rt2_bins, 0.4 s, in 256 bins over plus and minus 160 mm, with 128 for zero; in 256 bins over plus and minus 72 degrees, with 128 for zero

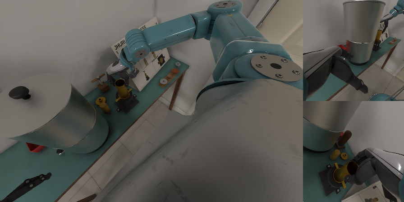R 467 -215 176, -1 0 -100, 87 49 -1, 42, tips 15 18 124, 22 75 125, 3 74 125. L 313 205 152, -22 -63 -75, -94 33 0, 96, tips 15 12 123, 21 -106 124, 4 -106 125. Base. Camera 129 -52 568, 35 -40 -85, -76 -65 0

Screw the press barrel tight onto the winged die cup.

0 129 128 129 128 128 50 184 126 122 131 128 132 130 128 131 129 128 128 128 128 128 128 0 128 128 128 128 128 128 128 128 128 128 128 128
